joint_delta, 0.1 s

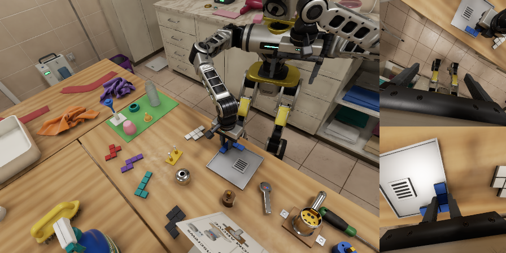R joints 102 8 -113 59 -68 79 59, 553 -55 35, 0 0 -100, -23 -97 0, 24. L joints 117 28 -76 90 -64 115 -109, 389 107 288, 0 0 -100, 0 -100 0, 110. Torso joints 305. Base. Camera 1025 112 714, -55 -39 -74, -45 88 -13

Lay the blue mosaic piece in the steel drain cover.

R492500497500496492500490
